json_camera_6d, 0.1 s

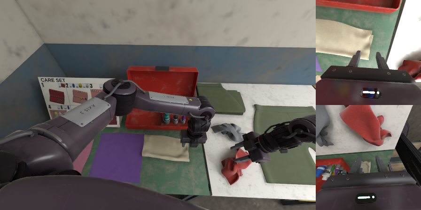R 349 220 620, -42 55 73, -4 79 -61, 44. L 158 202 702, 0 62 79, 100 3 -2, 47. Base. Head 17 52. Camera 758, 0 -62 -79
{"right": {"position": [0.349, 0.220, 0.620], "rotation": [0.907, 0.286, 0.311, -0.038, 0.788, -0.615], "gripper": 0.044}, "left": {"position": [0.158, 0.202, 0.702], "rotation": [0.034, -0.785, 0.618, 0.999, 0.026, -0.021], "gripper": 0.047}, "base": [0.000, 0.000, 0.000], "head": [0.299, 0.902]}

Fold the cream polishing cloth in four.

{"right": {"position": [0.348, 0.220, 0.620], "rotation": [0.907, 0.284, 0.310, -0.037, 0.788, -0.614], "gripper": 0.044}, "left": {"position": [0.159, 0.202, 0.701], "rotation": [0.035, -0.786, 0.618, 0.999, 0.027, -0.023], "gripper": 0.044}, "base": [0.000, 0.000, 0.000], "head": [0.301, 0.902]}
